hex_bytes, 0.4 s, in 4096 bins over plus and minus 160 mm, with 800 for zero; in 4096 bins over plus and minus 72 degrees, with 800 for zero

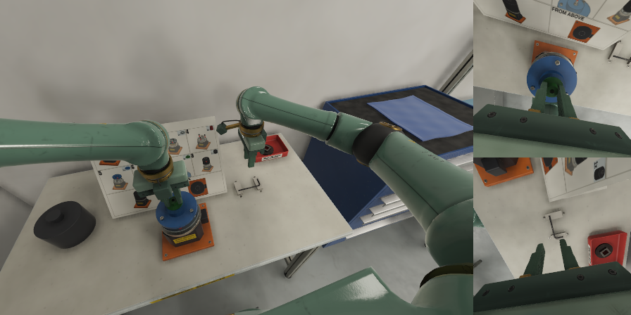R 42 449 424, 0 100 0, -28 0 96, 30. L -171 435 261, 0 100 1, 96 -1 29, 21. Base. Camera 629, 0 72 70, 100 0 0

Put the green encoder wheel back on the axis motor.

800800800800800800B91805804834800800800FF2800800800
